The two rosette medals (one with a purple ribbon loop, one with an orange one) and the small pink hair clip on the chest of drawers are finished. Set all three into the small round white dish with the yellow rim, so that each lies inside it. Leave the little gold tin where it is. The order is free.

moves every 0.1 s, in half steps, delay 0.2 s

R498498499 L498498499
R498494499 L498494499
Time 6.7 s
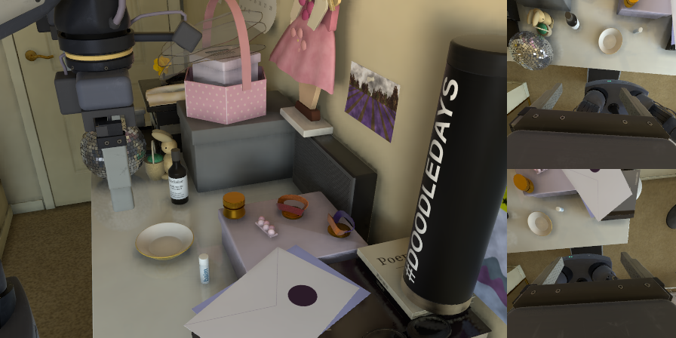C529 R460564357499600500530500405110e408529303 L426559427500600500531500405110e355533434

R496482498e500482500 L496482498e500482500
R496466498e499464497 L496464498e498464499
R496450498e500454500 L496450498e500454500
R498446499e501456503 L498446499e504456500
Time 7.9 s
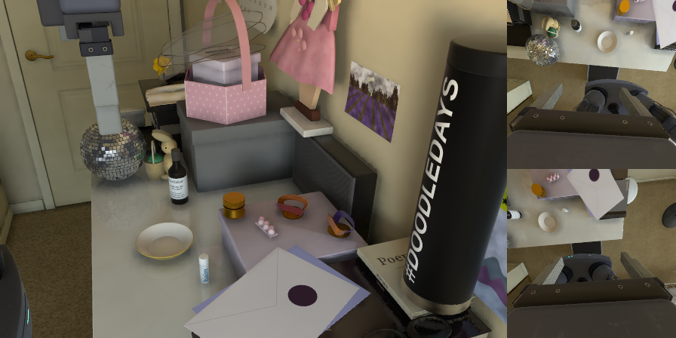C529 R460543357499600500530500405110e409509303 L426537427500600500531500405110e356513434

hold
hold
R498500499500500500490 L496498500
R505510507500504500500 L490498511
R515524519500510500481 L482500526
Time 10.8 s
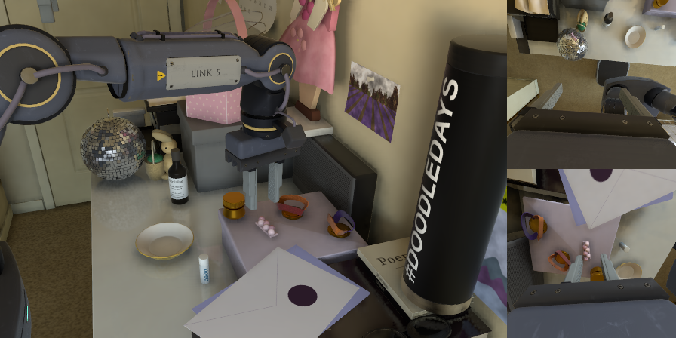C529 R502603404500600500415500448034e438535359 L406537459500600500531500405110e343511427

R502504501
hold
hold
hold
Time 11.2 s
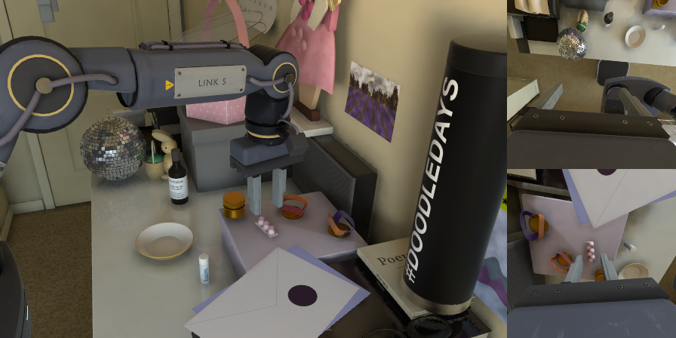C529 R504606405500600500414500449034e439537360 L406537459500600500531500405110e343511426

hold
R498498495 L498498495
R497496494 Le504498493
L498496495
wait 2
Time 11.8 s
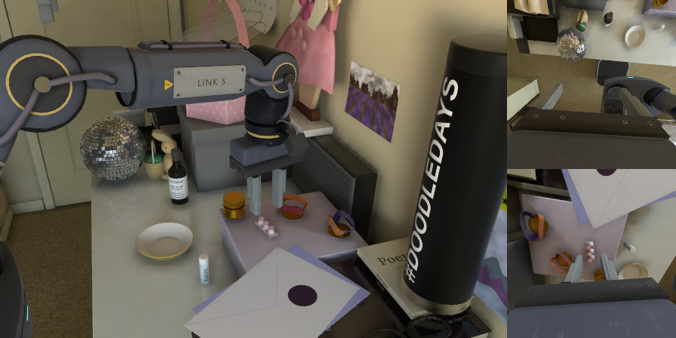C529 R503606405500600501414501448034e439537360 L406537459500600500531500405110e343511425

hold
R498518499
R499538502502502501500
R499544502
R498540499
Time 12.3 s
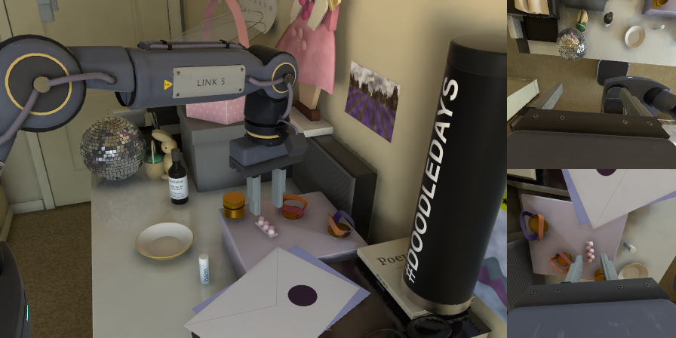C529 R503607405501600501414501448034e439537360 L406537459500600500531500405110e343511426

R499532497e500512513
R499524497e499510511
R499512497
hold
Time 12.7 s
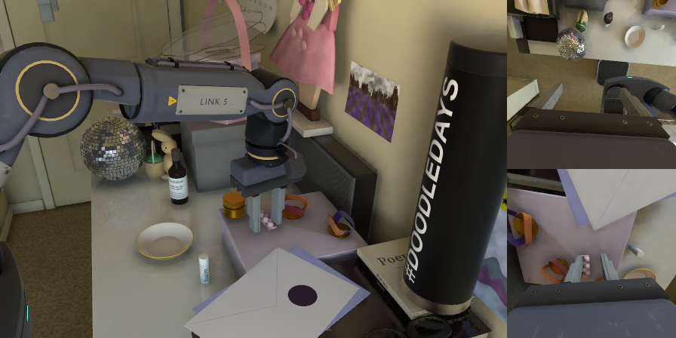C529 R503616405500600501414500449034e440540362 L406537459500600500531500405110e343511426

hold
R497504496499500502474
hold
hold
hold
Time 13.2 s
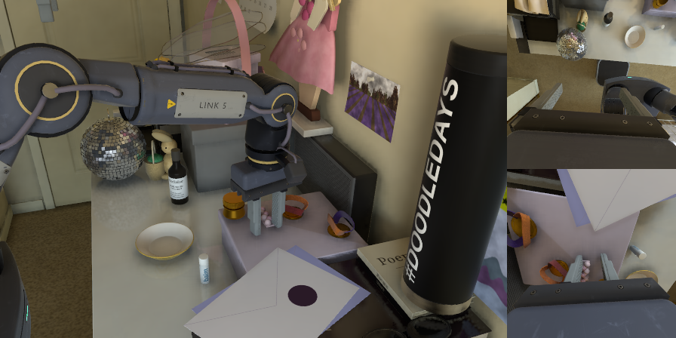C529 R503616406500600502414501449034e440540362 L406537459500600500531500405110e343511426

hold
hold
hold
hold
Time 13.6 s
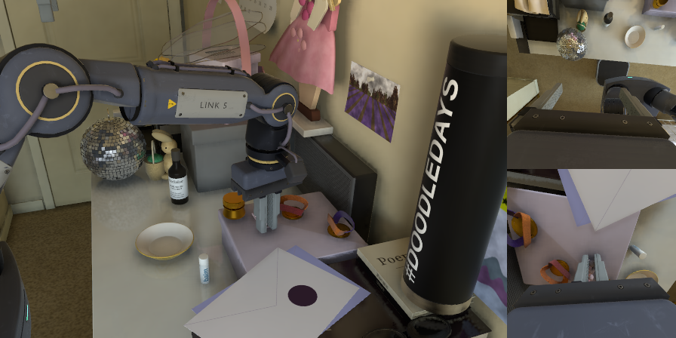C529 R504616406500600502414501449011e440540362 L406537459500600500531500405110e343511426

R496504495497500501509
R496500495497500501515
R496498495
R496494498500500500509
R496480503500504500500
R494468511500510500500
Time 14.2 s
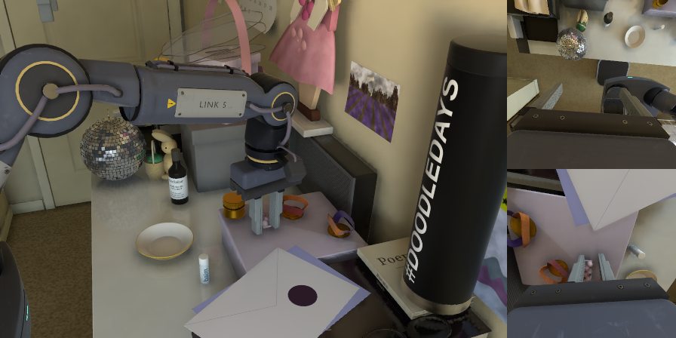C529 R503616405500600501414500449026e440540363 L406537459500600500531500405110e343511426

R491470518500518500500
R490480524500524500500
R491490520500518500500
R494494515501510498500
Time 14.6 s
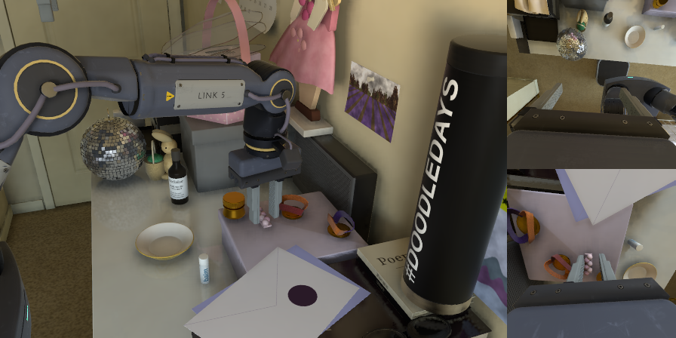C529 R502611409500600500410500457028e439541364 L406537459500600500531500405110e343511426

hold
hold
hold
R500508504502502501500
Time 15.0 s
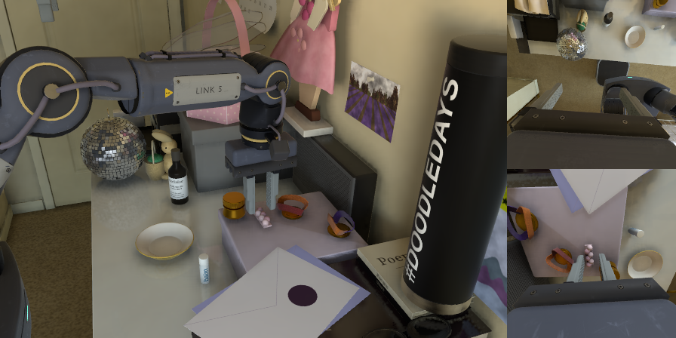C529 R501610412501600501407501464028e438541365 L406537459500600500531500405110e343511426

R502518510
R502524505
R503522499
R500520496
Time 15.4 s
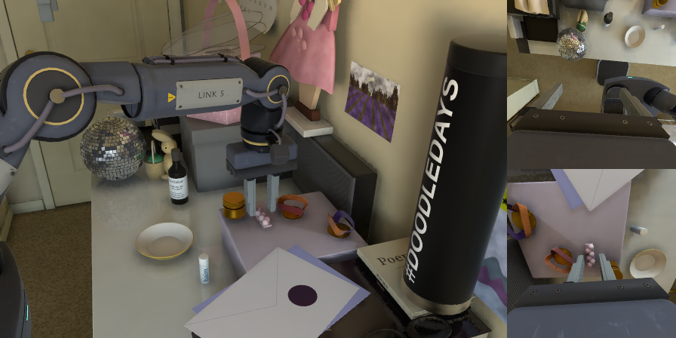C529 R501613413500600501407501464028e439543366 L406537459500600500531500405110e343511426

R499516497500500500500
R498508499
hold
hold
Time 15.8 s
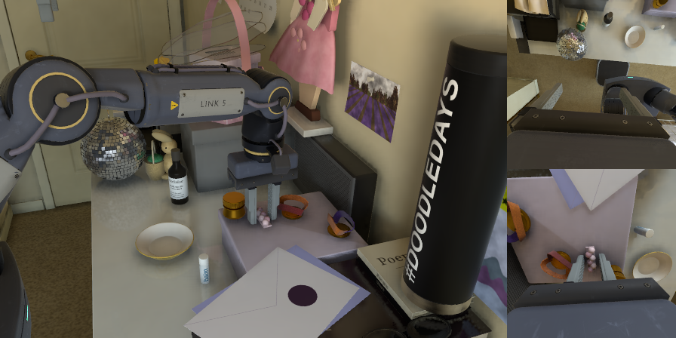C529 R502617413500600501407500464028e440544367 L406537459500600500531500405110e343511426

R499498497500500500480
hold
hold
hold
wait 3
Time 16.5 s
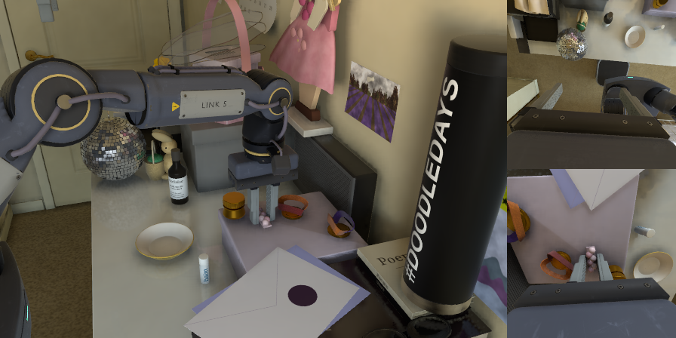C529 R502617413500600501407500464016e440545367 L406537459500600500531500405110e343511426

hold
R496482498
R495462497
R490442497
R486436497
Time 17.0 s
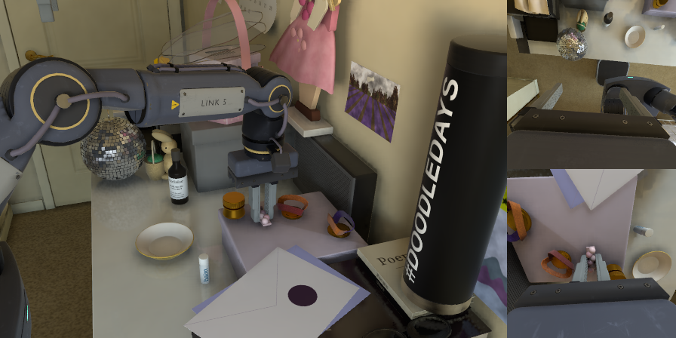C529 R502615413500600501407500464015e440545367 L406537459500600500531500405110e343511426

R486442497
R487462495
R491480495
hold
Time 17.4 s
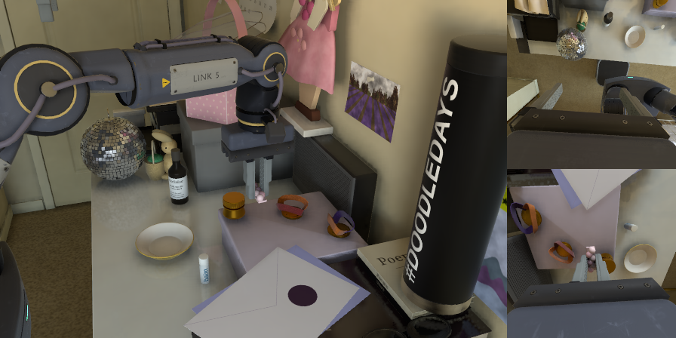C529 R499603413500600501407500464015e438541365 L406537459500600500531500405110e343511426

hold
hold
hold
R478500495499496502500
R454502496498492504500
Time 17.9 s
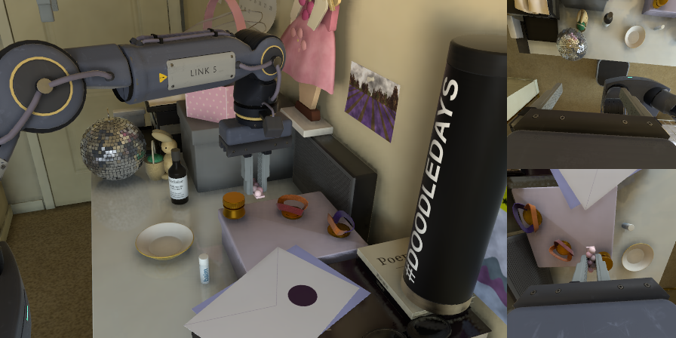C529 R499602413500600501407500464015e437540364 L406537459500600500531500405110e343511426

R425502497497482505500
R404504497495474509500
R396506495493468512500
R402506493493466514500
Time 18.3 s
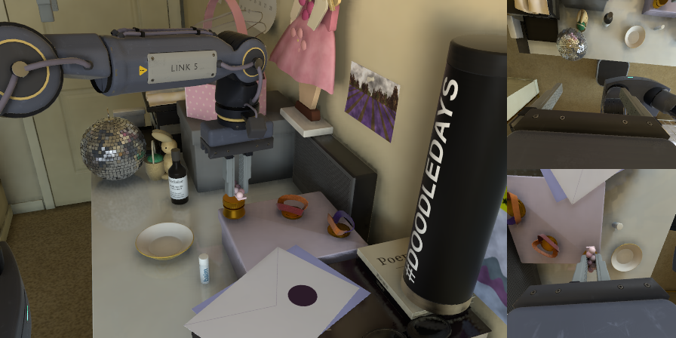C529 R488603413497600499410497456015e432535364 L406537459500600500531500405110e343511426

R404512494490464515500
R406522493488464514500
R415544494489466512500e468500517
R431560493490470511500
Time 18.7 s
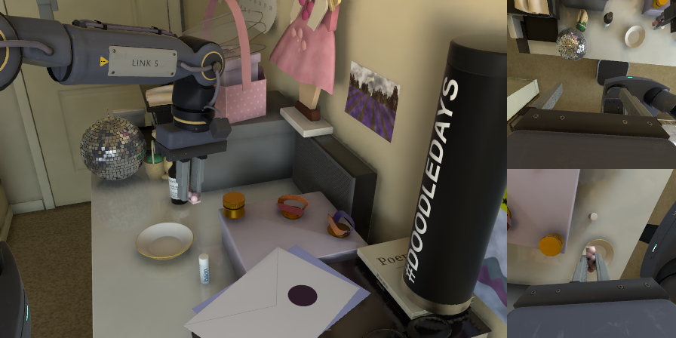C529 R467605412489599491425485436015e422529362 L406537459500600500531500405110e343511426

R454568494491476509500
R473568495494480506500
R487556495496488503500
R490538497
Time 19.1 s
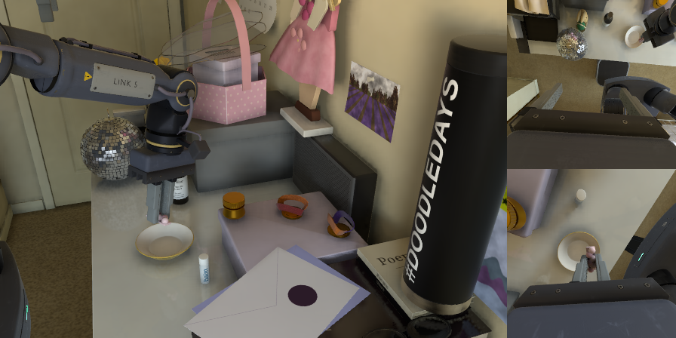C529 R455618411485597481440475424015e418530366 L406537459500600500531500405110e343511426

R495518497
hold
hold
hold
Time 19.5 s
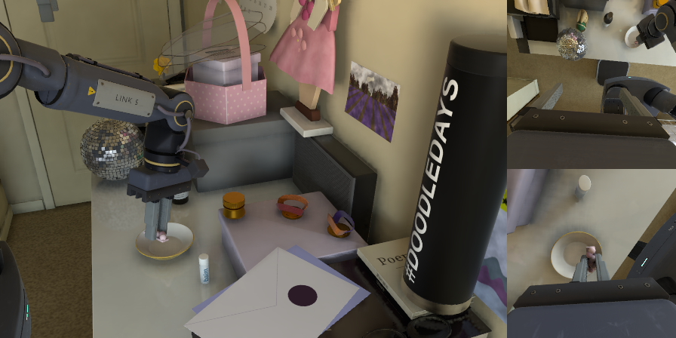C529 R454625411485597479443474422015e418533369 L406537459500600500531500405110e343511426

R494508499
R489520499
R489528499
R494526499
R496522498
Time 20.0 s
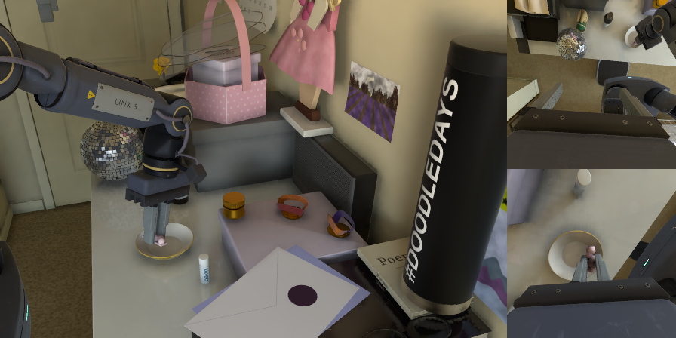C529 R452628411485597479443474422015e418533370 L406537459500600500531500405110e343511426

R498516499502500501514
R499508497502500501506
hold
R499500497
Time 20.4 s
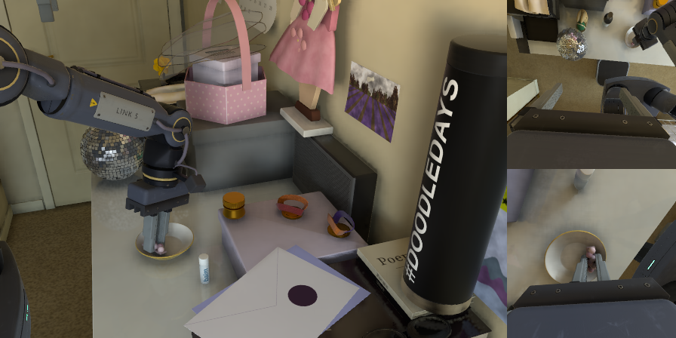C529 R452632412484597480443474422015e418535371 L406537459500600500531500405110e343511426

hold
hold
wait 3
R502480501
R504458505
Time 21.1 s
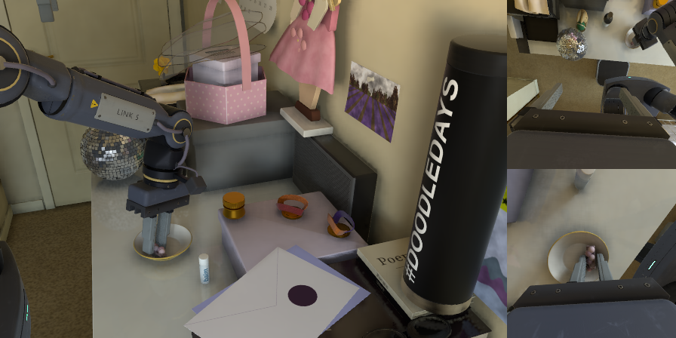C529 R452633412484597480443475422021e419535371 L406537459500600500531500405110e343511426

R509432505502498496500
R513414505505496496504
R521402502507494495500
R534402500509492491514
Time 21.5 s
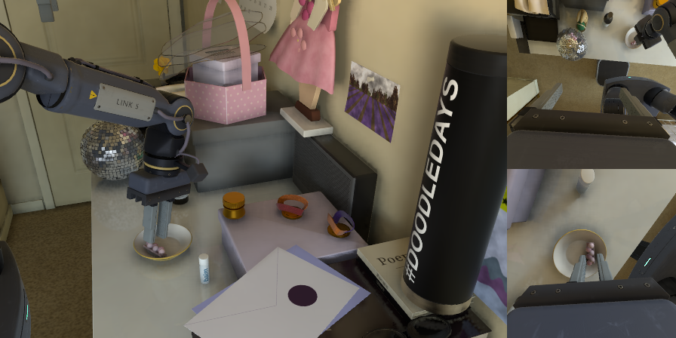C529 R454623413486597481444476421021e418531368 L406537459500600500531500405110e343511426

R559418500510492489500
R583440501513490489523
R601466501515490490500
R610482502515488488509
